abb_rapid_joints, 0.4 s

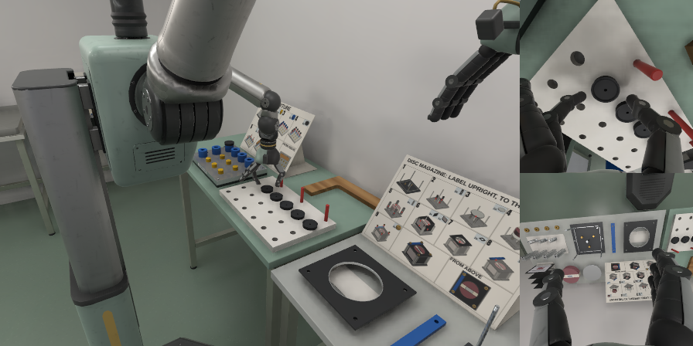R joints -3 145 -3 88 -84 55 1, 402 -539 499, 0 0 -100, 0 100 0, 126, tips 0 -75 145, 23 74 147, 0 74 147, -23 74 147. L joints 87 37 -112 99 -67 -6 -74, 503 198 40, 0 0 -100, 71 -71 0, 60, tips 0 40 145, 23 -102 129, 0 -38 146, -23 -101 131. Torso joints 846. Base. Camera -68 -729 622, 45 77 -45, 87 -50 1
T_ROB_R: MoveAbsJ [-3.1,144.6,-3.0,88.1,-84.1,54.7,1.3], vmax, fine, tool0;
T_ROB_R: g_MoveTo 126.1;
T_ROB_R: Set_thumb [0.0,-75.3,145.1];
T_ROB_R: Set_index [23.0,73.6,146.7];
T_ROB_R: Set_middle [0.0,73.6,146.7];
T_ROB_R: Set_ring [-23.0,73.6,146.7];
T_ROB_L: MoveAbsJ [87.2,36.8,-111.6,98.9,-67.1,-5.9,-73.6], vmax, fine, tool0;
T_ROB_L: g_MoveTo 59.9;
T_ROB_L: Set_thumb [0.0,39.6,144.6];
T_ROB_L: Set_index [23.0,-102.4,129.2];
T_ROB_L: Set_middle [0.0,-38.0,146.2];
T_ROB_L: Set_ring [-23.0,-100.6,131.0];
Set_torso [846.2];
Set_base [0.0,0.0,0.0];

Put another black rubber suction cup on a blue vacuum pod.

T_ROB_L: MoveAbsJ [86.8,36.9,-111.7,98.5,-66.8,-6.0,-74.0], vmax, fine, tool0;
T_ROB_L: g_MoveTo 60.4;
T_ROB_L: Set_thumb [0.0,40.2,144.6];
T_ROB_L: Set_index [23.0,-102.5,129.6];
T_ROB_L: Set_middle [0.0,-38.7,146.2];
T_ROB_L: Set_ring [-23.0,-103.6,128.0];
Set_base [0.0,0.2,0.0];
